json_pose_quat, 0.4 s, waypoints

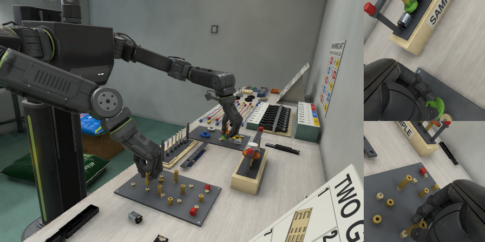R 547 -243 56, 0 0 -100, 94 34 0, 4, tips 13 30 104, 20 46 105, 6 48 106, -8 34 50, -18 34 45. L 636 171 41, -23 10 -97, -91 32 25, 5, tips 13 -30 105, 20 -47 106, 6 -48 105, -8 -35 50, -18 -34 46. Base. Camera 829 -677 377, -39 86 -33, 90 43 6
{"right": {"position": [0.547, -0.243, 0.056], "rotation": [0.001, -0.574, -0.819, -0.002], "gripper": 0.004, "thumb": [0.013, 0.030, 0.104], "index": [0.020, 0.046, 0.105], "middle": [0.006, 0.048, 0.106], "ring": [-0.008, 0.034, 0.050], "little": [-0.018, 0.034, 0.045]}, "left": {"position": [0.636, 0.171, 0.041], "rotation": [0.065, 0.572, -0.810, -0.110], "gripper": 0.005, "thumb": [0.013, -0.030, 0.105], "index": [0.020, -0.047, 0.106], "middle": [0.006, -0.048, 0.105], "ring": [-0.008, -0.035, 0.050], "little": [-0.018, -0.034, 0.046]}, "base": [0.000, 0.000, 0.000]}

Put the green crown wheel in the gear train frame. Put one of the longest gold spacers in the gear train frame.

{"right": {"position": [0.547, -0.243, 0.070], "gripper": 0.000, "thumb": [0.013, 0.036, 0.102], "index": [0.020, 0.043, 0.105], "middle": [0.005, 0.046, 0.104], "ring": [-0.008, 0.034, 0.051]}, "left": {"position": [0.636, 0.172, 0.056], "rotation": [0.066, 0.572, -0.810, -0.110], "gripper": 0.000, "thumb": [0.013, -0.037, 0.102], "index": [0.019, -0.044, 0.104], "middle": [0.006, -0.044, 0.104]}}
